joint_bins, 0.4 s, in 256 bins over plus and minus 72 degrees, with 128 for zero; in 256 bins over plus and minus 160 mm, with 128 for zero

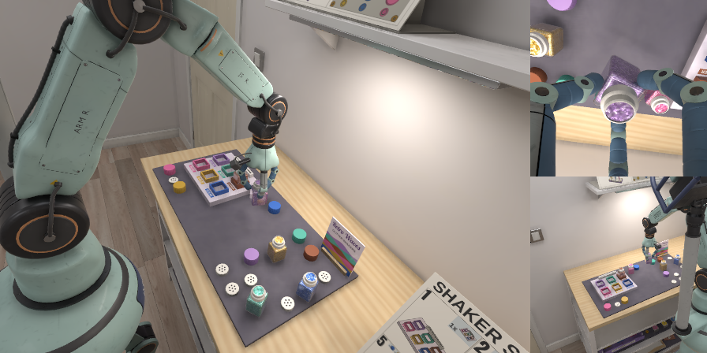R joints -4 20 108 -2 47 -64, 460 26 168, 0 -2 -100, 37 93 -2, 42, tips 0 -25 146, 26 14 146, -28 16 146. Torso joints 315. Base. Camera 89 -485 685, 49 64 -60, 84 -54 10

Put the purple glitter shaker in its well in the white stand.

107 134 116 126 133 138 49 128 128 128 128 128 128 128 128 128 128 128 128 128
